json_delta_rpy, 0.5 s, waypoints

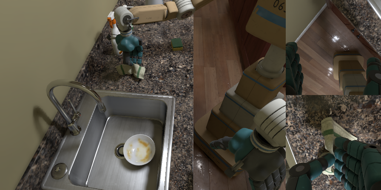R 596 -484 960, 0 0 -100, -80 -60 0, 0, tips 0 -9 176, 43 13 182, 14 13 182, -14 13 182, -43 13 182. L 653 242 1037, 0 0 -100, 0 -100 0, 156, tips 0 97 180, 43 -93 183, 14 -93 183, -14 -93 183, -43 -93 183. Camera 974 258 1650, -32 -56 -77, -81 58 -8

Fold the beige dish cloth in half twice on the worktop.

{"right": {"position": {"x": -11.3, "y": -8.6, "z": -17.0}, "rotation": {"roll": -0.4, "pitch": 0.0, "yaw": -0.1}, "thumb": {"thumb_x": 0.0, "thumb_y": 9.1, "thumb_z": -4.5}, "index": {"index_x": 0.0, "index_y": -4.5, "index_z": -1.6}, "middle": {"middle_x": 0.0, "middle_y": -4.5, "middle_z": -1.6}, "ring": {"ring_x": 0.0, "ring_y": -5.8, "ring_z": -1.9}, "little": {"little_x": 0.0, "little_y": -4.5, "little_z": -1.6}}, "left": {"position": {"x": -0.2, "y": 0.1, "z": 0.0}}}
